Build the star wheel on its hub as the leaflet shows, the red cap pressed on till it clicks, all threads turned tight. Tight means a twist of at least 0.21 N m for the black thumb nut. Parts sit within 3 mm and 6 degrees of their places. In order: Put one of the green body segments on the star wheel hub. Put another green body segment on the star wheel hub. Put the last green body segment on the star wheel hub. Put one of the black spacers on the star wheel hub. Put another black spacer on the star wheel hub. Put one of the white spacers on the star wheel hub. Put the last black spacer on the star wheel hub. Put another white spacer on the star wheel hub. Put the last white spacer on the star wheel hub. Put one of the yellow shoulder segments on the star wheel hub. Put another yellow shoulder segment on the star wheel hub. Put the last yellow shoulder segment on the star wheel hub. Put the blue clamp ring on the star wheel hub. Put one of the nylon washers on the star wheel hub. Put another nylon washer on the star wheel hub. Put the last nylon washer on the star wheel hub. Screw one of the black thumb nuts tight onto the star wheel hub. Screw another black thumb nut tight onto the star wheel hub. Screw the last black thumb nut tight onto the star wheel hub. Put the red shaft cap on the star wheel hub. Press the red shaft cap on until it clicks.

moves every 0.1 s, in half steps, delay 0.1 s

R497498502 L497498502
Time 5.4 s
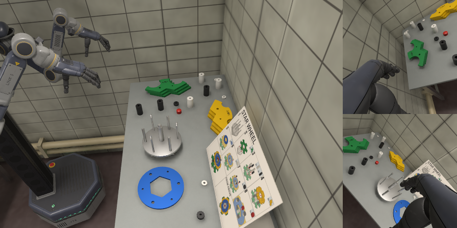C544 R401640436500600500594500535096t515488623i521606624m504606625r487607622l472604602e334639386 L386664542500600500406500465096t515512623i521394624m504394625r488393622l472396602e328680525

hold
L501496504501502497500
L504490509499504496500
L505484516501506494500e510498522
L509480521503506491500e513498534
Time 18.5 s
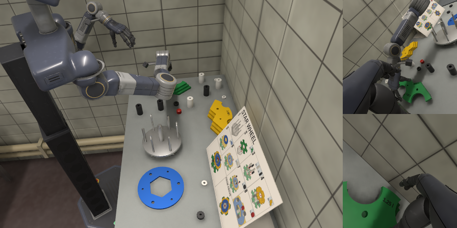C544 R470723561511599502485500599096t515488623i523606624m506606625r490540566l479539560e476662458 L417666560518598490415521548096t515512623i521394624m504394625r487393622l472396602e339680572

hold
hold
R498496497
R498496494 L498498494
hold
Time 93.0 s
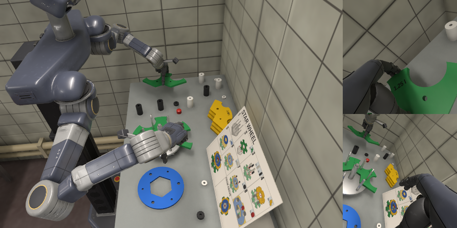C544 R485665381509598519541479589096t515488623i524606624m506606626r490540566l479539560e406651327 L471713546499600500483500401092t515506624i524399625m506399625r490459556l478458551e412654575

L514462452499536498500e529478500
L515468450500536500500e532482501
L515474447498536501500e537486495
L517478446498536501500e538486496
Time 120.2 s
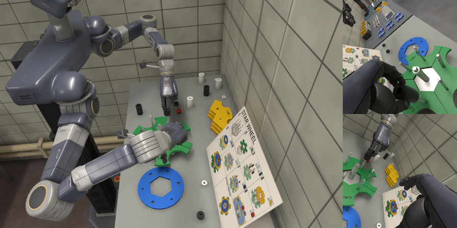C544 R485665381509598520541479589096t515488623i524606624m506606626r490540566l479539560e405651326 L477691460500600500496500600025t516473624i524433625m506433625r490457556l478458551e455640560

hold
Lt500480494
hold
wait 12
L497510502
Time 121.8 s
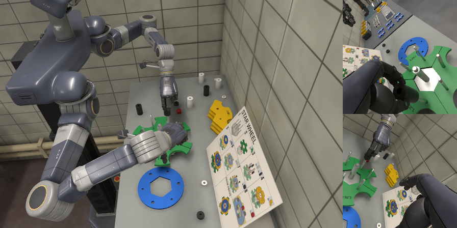C544 R485665381509598520541479589096t515488623i524606624m506606626r490540566l479539560e405651326 L477691460500600500496500600025t516473624i524433625m506433625r490457556l478458551e455640560

L496522505499500498500
L496522505498500497500
L495516503
L497514502t499483495i499507498m501511496
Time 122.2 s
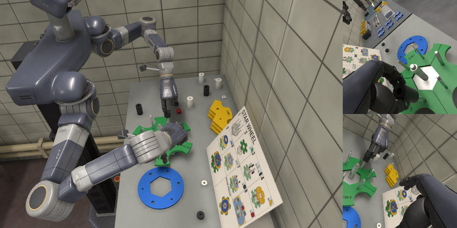C544 R485665381509598520541479589096t515488623i524606624m506606626r490540566l479539560e405651326 L477695461502600499496501600025t516473624i524433625m506433625r490457556l478458551e453643561

L497514502t498487496i499505498m501509496
L498508501i499505499
hold
Lt501485496i499504499m499509497
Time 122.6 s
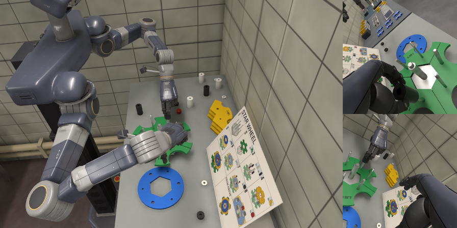C544 R485665381509598520541479589096t515488623i524606624m506606626r490540566l479539560e405651326 L477698461502600499496501600026t514474624i524433625m507433625r490457556l478458551e453644561

hold
hold
hold
hold
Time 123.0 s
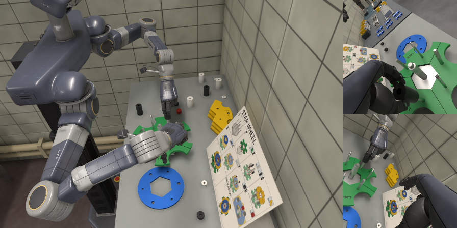C544 R485665381509598520541479589096t515488623i524606624m506606626r490540566l479539560e405651326 L477698461501600499496501600026t514474624i524433625m506433625r490457556l478458551e453645561

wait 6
Lt502486497
L498506501
L498526501
L498544501e499516496
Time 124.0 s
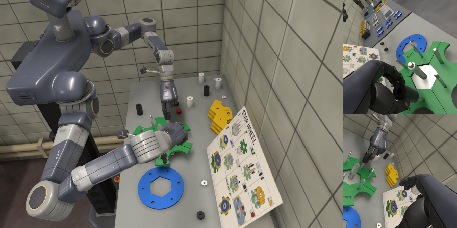C544 R485665381509598520541479589096t515488623i524606624m506606626r490540566l479539560e405651326 L477699461502600499496501600026t516474624i524433625m506433625r490457556l478458551e453645561

L498554501
L496554501t500484496i499506499m500510496
L497546502t500485496
L497534502t500483495
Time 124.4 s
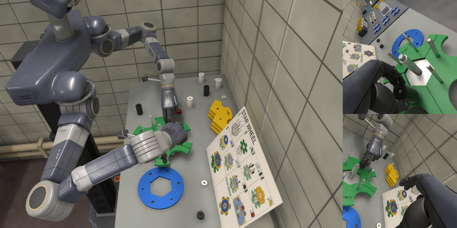C544 R485665381509598520541479589096t515488623i524606624m506606626r490540566l479539560e405651326 L477711461501600499496501600026t516474624i524433625m506433625r490457556l478458551e452650560

L498524501t500486497i499505499m500509497
L498516501
hold
Lt500485496
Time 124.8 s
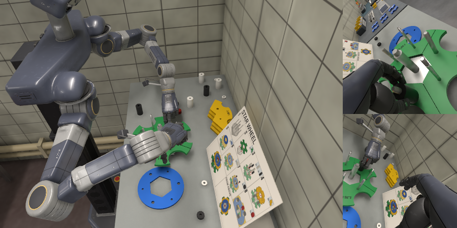C544 R485665381509598520541479589096t515488623i524606624m506606626r490540566l479539560e405651326 L477716461502600499496501600026t516474625i523433625m506433625r490457556l478458551e451654560

Lt500483495i499507498m500511496
Lt500481495i499508498
Lt500480494m500512495
Lt500482495i499507498m499511496
Lt500483495
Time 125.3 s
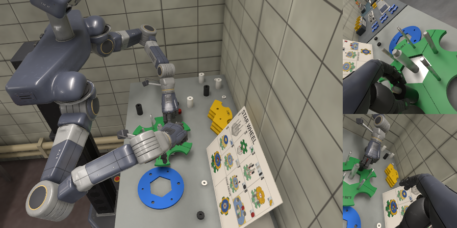C544 R485665381509598520541479589096t515488623i524606624m506606626r490540566l479539560e405651326 L477716461501600499496501600025t516473624i524433625m507433625r490457556l478458551e451654560

Lt500486497i499505499m500509497
hold
hold
Lt500484495i499506498m499510496
Lt501482495i499507498m499511496
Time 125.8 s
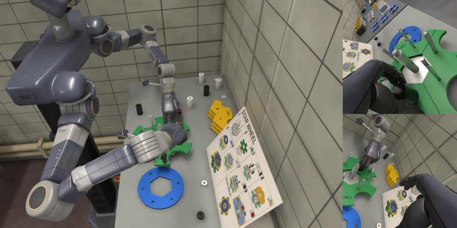C544 R485665381509598520541479589096t515488623i524606624m506606626r490540566l479539560e405651326 L477716461502600499496501600026t515474625i524433625m507433625r490457556l478458551e451654560

hold
Lt500486497i499505499m500510497
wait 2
Lt500491498i499503499m500506498
L498498501t500498500i500501500m500501500
Lt500501500i500499500m500499500
Lt500502500i500497500m500497500
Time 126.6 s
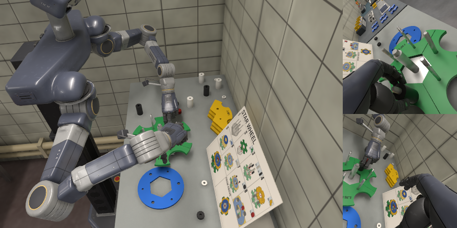C544 R485665381509598520541479589096t515488623i524606624m506606626r490540566l479539560e405651326 L477715461502600499496501600027t515474625i524433625m506433625r490457556l478458551e451653560

Lt500503500i500496500m500496500
L497494502t500507500i500494500m500494500r500501501l500501501
L497474502t500510499i500491500m500491499r500501502e505480504
L497452502500502500500m500493499r500502506l501502505
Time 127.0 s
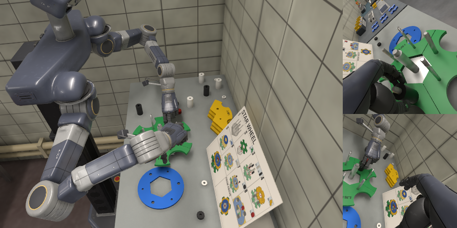C544 R485665381509598520541479589096t515488623i524606624m506606626r490540566l479539560e405651326 L477715461501600499496501600035t515478625i524428625m506428626r490457556l478459551e451653560

L493432507500512500500m500495500r500501504l501501504
L484418515500522500500t500501500r500501506l501502504
L465430538501526502500r500501505l500501504
L445452558501528502500l500500504e453480538
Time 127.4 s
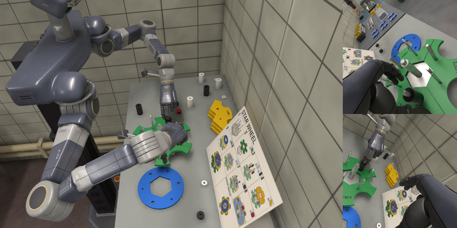C544 R485665381509598520541479589096t515488623i524606624m506606626r490540566l479539560e405651326 L475701462502600499504501600050t515486624i524421625m506421625r490459561l479461556e452646561

L434482570500530500500e433494544
L430510575500530500500r500500501e420508543
L429530573501528502500e419514534
L430538572501528502500e416514529
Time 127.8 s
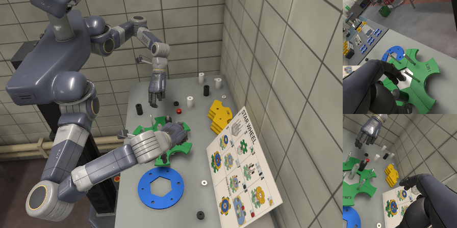C544 R485665381509598520541479589096t515488623i524606624m506606626r490540566l479539560e405651326 L462696476501600499526501597050t515486624i524421625m506420625r490460566l478461559e438645570

L434542570501528502500e417510523
L432542568501528502500e420504517
L432542568501530502500e423496515
L434544567501530502500
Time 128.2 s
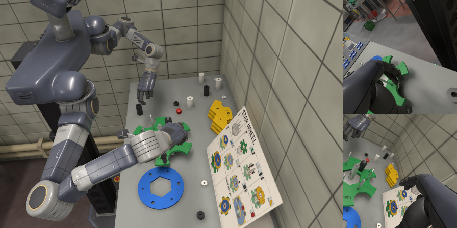C544 R485665381509598520541479589096t515488623i524606624m506606626r490540566l479539560e405651326 L447705491500600499546501589050t515486624i524421625m506420625r490460566l478461560e419647576

L443544559503528501500
L454544547503526501500
L474542529503520501500
L491538511500512500500
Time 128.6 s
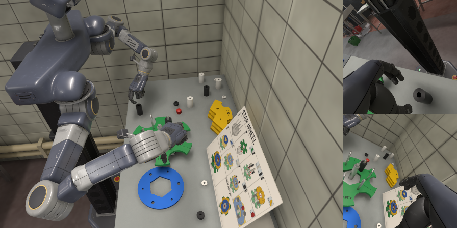C544 R485665381509598520541479589096t515488623i524606624m506606626r490540566l479539560e406651326 L435714504500600500563500577050t515486624i524421625m506420625r490460566l478461560e406646577

L497522502
hold
hold
hold
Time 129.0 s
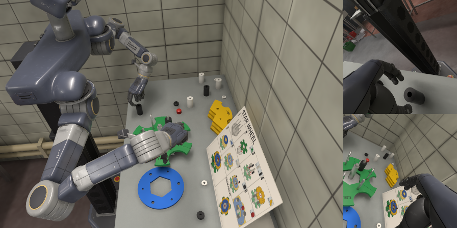C544 R485665381509598519541479589096t515488623i524606624m506606626r490540566l479539560e406651326 L434720506500600500568500574050t515486624i524421625m506420625r490460566l478461560e406648577

hold
hold
hold
hold
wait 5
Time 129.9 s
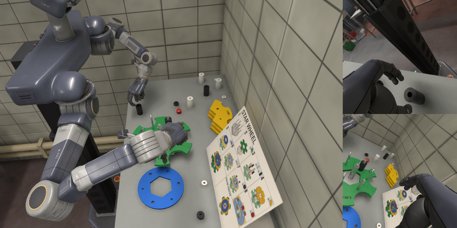C544 R485665381509598520541479589096t515488623i524606624m506606626r490540566l479539560e406651326 L434720506500600500567500574050t515486624i524421625m506420625r490460566l478461560e406648577

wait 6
L497518499t500496500i500504500m500504500
L497536499t500495500i500505500m500505500
L497540499t500495500i500505500m500505500
L497536499t500496500i500505500m500505500
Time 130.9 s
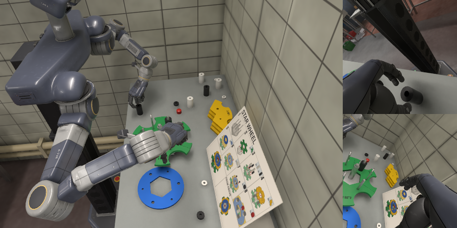C544 R485665381509598520541479589096t515488623i524606624m506606626r490540566l479539560e406651326 L434725505500600500567500574043t515482624i524425625m506424625r490460566l478461560e406650577

L497530499t500496500i500504500m500505500
L497524499t500496500i500504500m500505500
L498512501t500496500i500504500m500505500
Lt500496500i500504500m500505500
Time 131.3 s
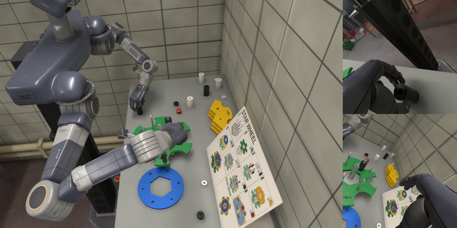C544 R485665381509598519541479589096t515488623i524606624m506606626r490540566l479539560e406651326 L434731505500600500567500574032t515478624i524430625m506430625r490460566l478461560e407654575

Lt500496500i500504500m500505500
Lt500501500i500504500m500501500
Lt500496499i500501500m500502499
Lt501487497i499504499m500505498r500500498l501500498
Lt501479495i499507498m500509497r500500497
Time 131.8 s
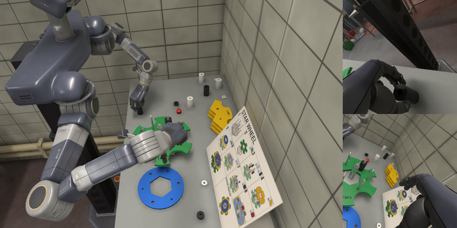C544 R485665381509598520541479589096t515488623i524606624m506606626r490540566l479539560e406651326 L434731505500600500567500574029t515477625i524434625m506433626r490460566l478461560e407654575

Lt501478494i499509497m499510496l501500497
L497496499t501479494i499511497m499512496r500500497e507492503
L497490499r500500497l501500498e507488503
L498480501t502479494r500500497l500500498e502486503
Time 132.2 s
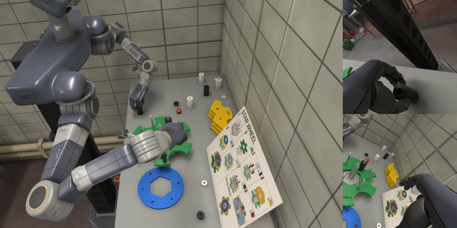C544 R485665381509598520541479589096t515488623i524606624m506606626r490540566l479539560e406651326 L434731505500600500567500574025t515474624i524434625m506434625r490460563l479461557e407653576

L501468497500498500500r500500497l500500498e498488504
L503452476500490500500
L509442451500482500500i498509497r500499497l500499498
L514442431500478500500
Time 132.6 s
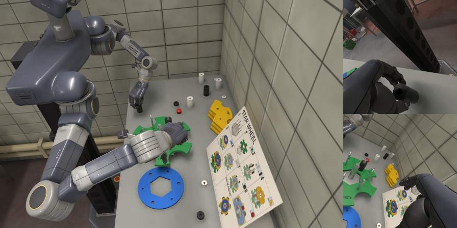C544 R485665381509598519541479589096t515488623i524606624m506606626r490540566l479539560e406651326 L434724503500600500565500576025t516474624i524435625m506434626r490460559l479461554e407651576

L517446417500476500500
L518446411500476500500r499499499l500499498
L518446411500476500500e586516477
L517446412500476500500e593512470
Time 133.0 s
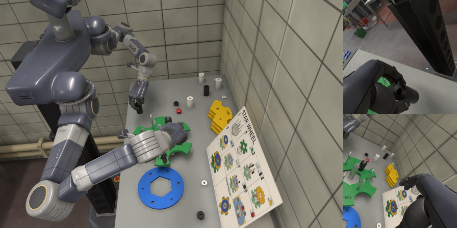C544 R485665381509598519541479589096t515488623i524606624m506606626r490540566l479539560e406651326 L438711486500600500551500586025t516474624i524435625m506434626r490459557l478459552e419654574

L518448411499476498500r500499499l500499499e599510461
L518448411499474498500
L518448414500474500500
L518448414498476501500
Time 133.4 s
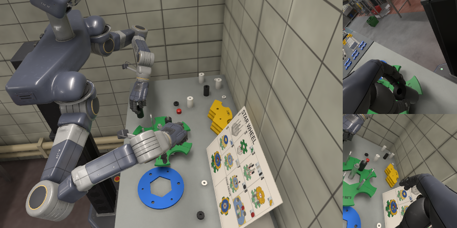C544 R485666381509598519541479589096t515488623i524606624m506606626r490540566l479539560e405651326 L443700467500600501535499594025t516474624i524435625m506434626r490458556l478458551e442656565

L518448414498476501500
L515456421500476500500e584474421
L513470432499476498500e563476432
L507498457497482499500e530494461
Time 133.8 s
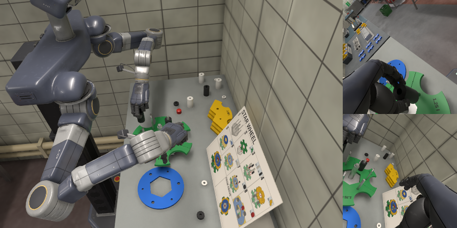C544 R485665381509598519541479589096t515488623i524606624m506606626r490540566l479539560e405651326 L447689448499600501518499598025t516474624i524435625m506434626r490458556l478458551e463653548

L501522483498490501500
L497520499
hold
L498500504499500498500
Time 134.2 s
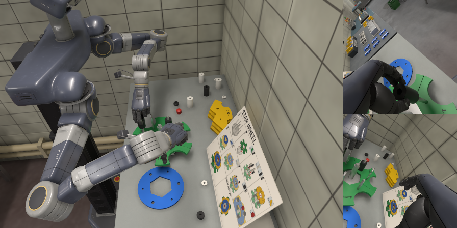C544 R485665381509598520541479589096t515488623i524606624m506606626r490540566l479539560e405651326 L448691442499600500509500600025t516474624i524435625m506434625r490458556l478458551e467653543

hold
hold
Lt500478493r500499500
hold
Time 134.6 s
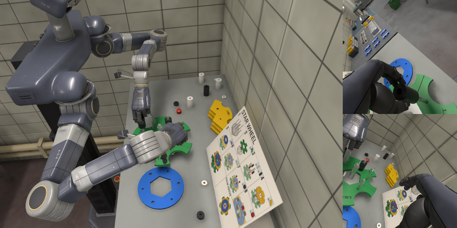C544 R485666381509598520541479589096t515488623i524606624m506606626r490540566l479539560e405651326 L449691442500600500509500600025t516474624i524435625m506434625r490458556l478458551e467653543

hold
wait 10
Lt502479494m500512495
hold
hold
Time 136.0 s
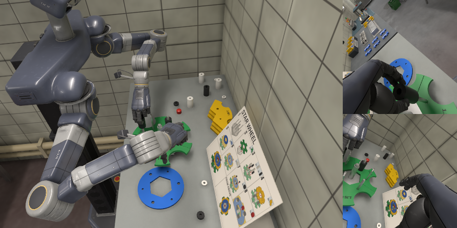C544 R485665381509598520541479589096t515488623i524606624m506606626r490540566l479539560e405651326 L449691442500600500509500600025t515474624i524435625m506434626r490457556l478458550e467653543

hold
L497512502499500498500
L495522503498500497500
L496522505
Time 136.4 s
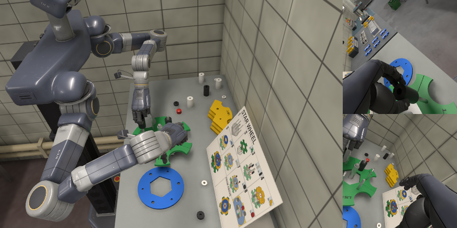C544 R485665381509598520541479589096t515488623i524606624m506606626r490540566l479539560e405651326 L448692442500600500509500600025t515474624i524435625m506434625r490457556l478458550e466654543

L498518504
L498516501
L498512501
L497506502
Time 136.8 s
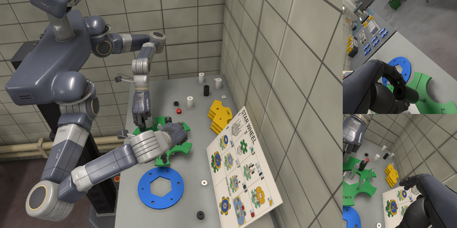C544 R485665381509598520541479589096t515488623i524606624m506606626r490540566l479539560e405651326 L448697442501600499509501600025t515474624i524435625m506434625r490457556l478458550e464657544

L497502502
hold
hold
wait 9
L498522501
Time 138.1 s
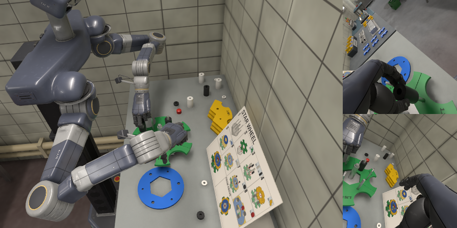C544 R485665381509598520541479589096t515488623i524606624m506606626r490540566l479539560e405651326 L448698442501600499509501600025t515474624i524435625m506434625r490457556l478458550e464657544

L498544501
L498554504
L498556504e483522504
L497548502e488516503
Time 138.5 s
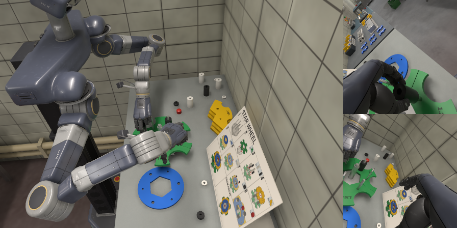C544 R485665381509598520541479589096t515488623i524606624m506606626r490540566l479539560e405651326 L448706442501600499509501600025t515474624i524435625m506434625r490457556l478458550e461661545

L497536502
L498526501
L498518501
hold
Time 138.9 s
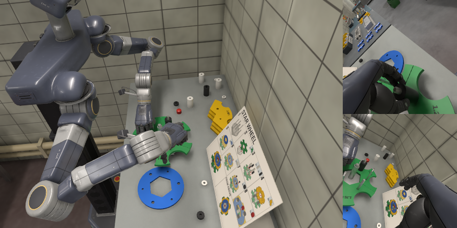C544 R485665381509598520541479589096t515488623i524606624m506606626r490540566l479539560e405651327 L448715442501600499509501600025t515474624i524435625m506434625r490457556l478458550e459665546

hold
hold
hold
hold
hold
L497502502
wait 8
L499500503t501486496i499506498m500508497
Lt500497500i500501500m500502500
Lt500501500i500499500m500499500
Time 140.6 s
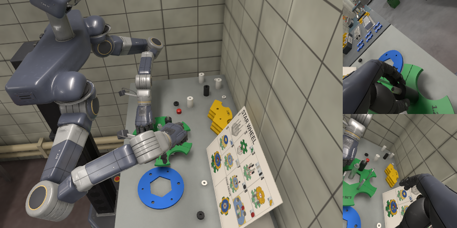C544 R485666381509598520541479589096t515488623i524606624m506606626r490540566l479539560e405651326 L448716442501600499509501600025t515474624i524434625m506434625r490457556l478458550e459665546

Lt500502500i500498500m500498500
L497498502t500503500i500496500m500496500
L498492501t500505500i500494500m500494500r500501501l500500501
L498474501t500509500i500490501m500489500r500502503l500502504
L497452502500498500500r500501503l501502506
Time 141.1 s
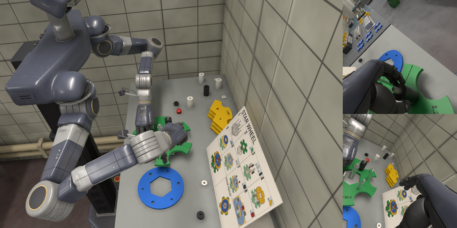C544 R485665381509598520541479589096t515488623i524606624m506606626r490540566l479539560e405651326 L448715442501600499509501600034t515478625i524430625m506429626r490457556l478458551e459665546

L502430506500486500500i500494500r500501506l501501503
L510418515500472500500r500501505l501502503
L524422532500464500500r500500504l501501503e496470527
L538436547500464500500r500500502l501501503
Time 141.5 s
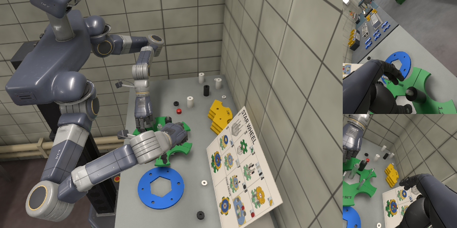C544 R485666381509598520541479589096t515488623i524606624m506606626r490540566l479539560e405651327 L450701443501600499498501600050t515486625i524421625m506421626r490459562l478460556e461661546

L551458560500464500500r500500502
L558476567500464500500l500500501
L561492570500464500500r500501501l500500501
L563504571500466500500
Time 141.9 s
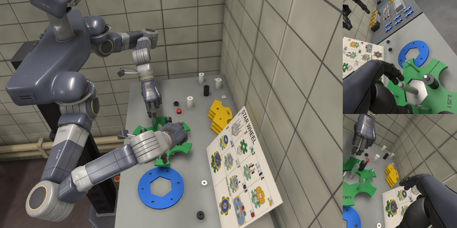C544 R485665381509598520541479589096t515488623i524606624m506606626r490540566l479539560e405651326 L461691455501600499470501596051t515486624i524421625m506421626r490459565l479461559e453656557

L563512571500466500500r500500501
L562514569500464500500e443500533
L562516569500464500500e450498526
L561518570502464499500
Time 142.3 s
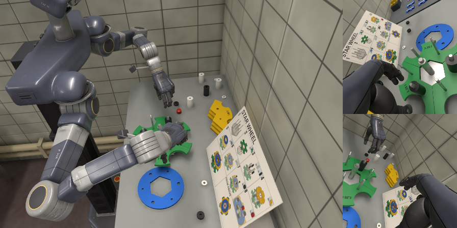C544 R485665381509598520541479589096t515488623i524606624m506606626r490540566l479539560e405651326 L475693471501600499446501584051t515486624i524421625m506421626r490460566l479461559e438657567

L561516570502464499500
L562516569500464500500
L562516569500464500500
L562516569500466500500
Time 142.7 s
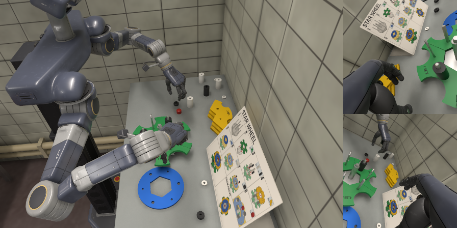C544 R485665381509598520541479589096t515488623i524606624m506606626r490540566l479539560e405651326 L489697486501600500425501566051t515486624i524421625m506421626r490460566l479461559e429658570

L562516569500466500500e489502502
L561516570502464499500
L561516570502464499500
L562516569500464500500
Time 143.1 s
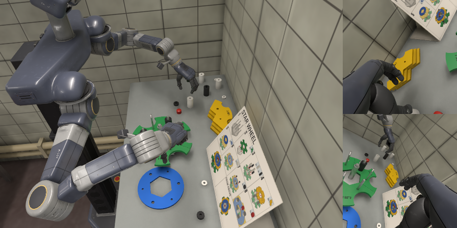C544 R485665381509598520541479589096t515488623i524606624m506606626r490540566l479539560e405651326 L503701501500600500410500544051t515486624i524421625m506421626r490460566l479461559e426659570

L562514569500464500500
L561516568502464499500e517502493
L561516568502464499500e522500493
L561516570501464497500e525500491
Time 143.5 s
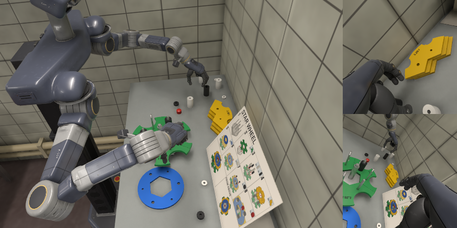C544 R485665381509598519541479589096t515488623i524606624m506606626r490540566l479539560e405651326 L517704517500600500402500518051t515486624i524421625m506421626r490460566l479461559e429661569

L561516570499464498500
L562514569500464500500
L561514568502466499500
L562516569502466499500
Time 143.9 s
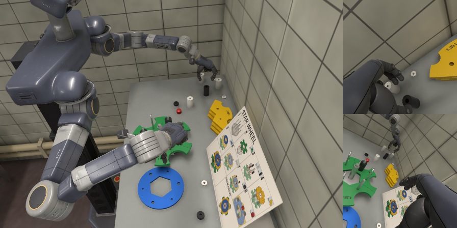C544 R485665381509598519541479589096t515488623i524606624m506606626r490540566l479539560e405651326 L531708532500600499400499490051t515486624i524421625m506421626r490460566l479461559e435661567

L561516570500464500500e548490478
L559516569501464497500e548490475
L555520562501464497500e551490471
L546526551502466499500e546496468
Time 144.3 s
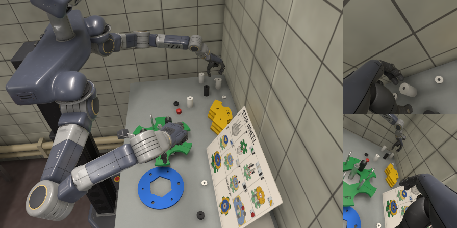C544 R485665381509598519541479589096t515488623i524606624m506606626r490540566l479539560e405651326 L545712547500600499407499464051t515486624i524421625m506421626r490460566l479461559e444660562

L528530532502474499500e533504471
L509532511502484499500
L500520500
L497506499
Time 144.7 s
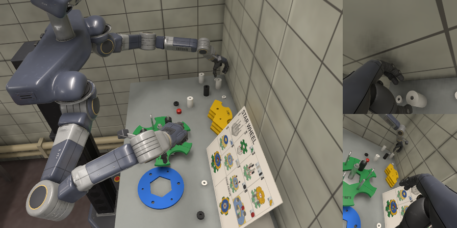C544 R485665381509598519541479589096t515488623i524606624m506606626r490540566l479539560e405651327 L552719555500600500415500447051t515486624i524421625m506421626r490460566l479461559e451660556

hold
hold
hold
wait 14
L494516499t500498500i500502500m500502500
